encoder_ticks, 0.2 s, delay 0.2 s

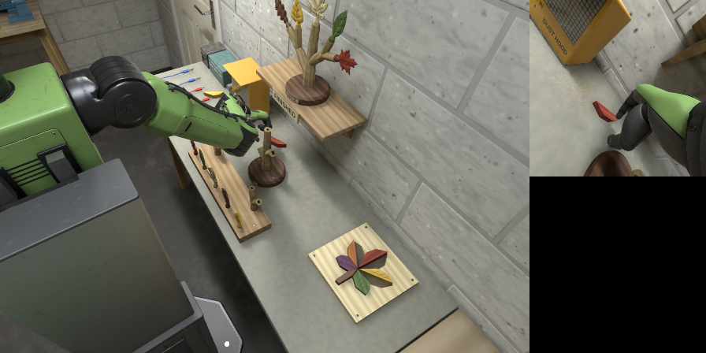R joints -1 44 65 -70 71, 322 -630 85, -27 -13 -95, 20 -98 7, 21, tips 15 22 124, 15 72 125, 6 44 75, -10 40 66. Torso joints 929. Base. Camera -485 -105 986, 53 -36 -77, -55 -83 0
2039,2547,2792,1248,2861,21,15,22,124,15,72,125,6,44,75,-10,40,66,929,0,0,2048

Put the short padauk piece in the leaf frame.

2145,2540,2581,1390,2724,21,15,22,124,15,72,125,6,44,75,-10,40,66,929,0,0,2048
